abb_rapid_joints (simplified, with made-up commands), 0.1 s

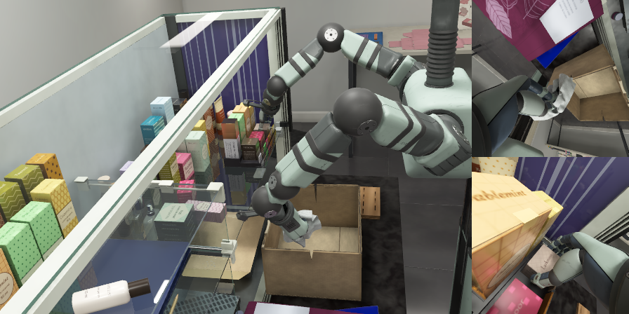R joints 123 15 22 83 62 -4 62, 596 -356 358, 32 -2 -95, 3 -100 3, 56, tips 14 3 105, 17 72 106, 3 71 106, -11 71 102. L joints 138 34 -2 104 -6 -60 98, 416 224 358, 3 -93 -37, 55 -29 79, 0, tips 7 -40 102, 18 -38 104, 3 -47 109, -10 -38 103. Torso joints 822. Base. Camera 269 1230 1093, 24 -85 -46, -97 -21 -11
T_ROB_R: MoveAbsJ [123.0,14.5,22.0,83.4,61.9,-3.9,62.4], v10, fine, tool0;
T_ROB_R: g_MoveTo 56.3;
T_ROB_R: Set_thumb [13.9,2.8,104.5];
T_ROB_R: Set_index [17.1,71.9,105.6];
T_ROB_R: Set_middle [3.1,71.5,105.5];
T_ROB_R: Set_ring [-10.7,70.6,101.5];
T_ROB_L: MoveAbsJ [138.3,34.0,-1.7,103.8,-5.5,-59.5,97.9], v10, fine, tool0;
T_ROB_L: g_MoveTo 0.0;
T_ROB_L: Set_thumb [6.9,-40.2,102.1];
T_ROB_L: Set_index [17.6,-37.9,104.0];
T_ROB_L: Set_middle [2.5,-46.8,109.2];
T_ROB_L: Set_ring [-10.4,-38.3,102.5];
Set_torso [822.1];
Set_base [0.0,0.0,0.0];

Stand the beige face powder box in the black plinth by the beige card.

T_ROB_R: g_MoveTo 69.6;
T_ROB_R: Set_thumb [13.0,-2.0,104.5];
T_ROB_R: Set_index [17.1,80.2,105.6];
T_ROB_R: Set_middle [3.2,78.4,105.5];
T_ROB_R: Set_ring [-10.7,78.8,101.5];
T_ROB_L: Set_thumb [16.0,-64.2,88.7];
T_ROB_L: Set_index [15.3,-23.6,96.3];
T_ROB_L: Set_middle [4.5,-29.1,99.5];
T_ROB_L: Set_ring [-10.4,-38.4,102.4];
Set_base [0.0,0.2,0.0];
